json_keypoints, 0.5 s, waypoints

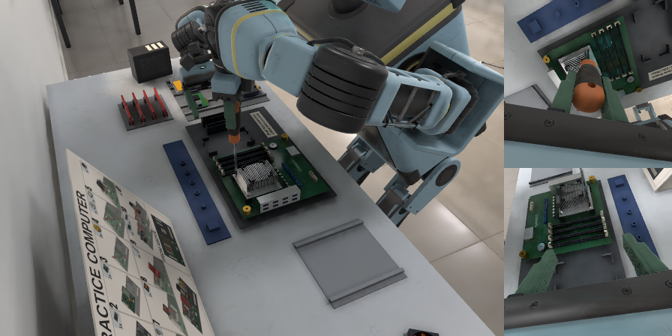R 397 -137 130, 0 82 -57, 100 1 0, 90. L 405 26 209, 0 0 -100, -60 -80 0, 31. Base. Camera 659 735 732, -29 -69 -66, -92 40 -2
{"right": {"points": [397.1, -235.3, 199.0, 341.7, -137.3, 130.2, 451.7, -136.6, 130.5]}, "left": {"points": [405.5, 26.2, 329.2, 389.9, 5.5, 209.3, 421.0, 46.5, 209.2]}, "base": [0.0, 0.0, 0.000]}

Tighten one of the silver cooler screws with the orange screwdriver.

{"right": {"points": [397.6, -235.2, 198.7, 342.1, -137.2, 129.9, 452.2, -136.5, 130.2]}, "left": {"points": [405.7, 24.7, 325.0, 397.9, 18.8, 204.9, 412.9, 32.1, 205.0]}, "base": [-0.2, 0.0, 0.000]}
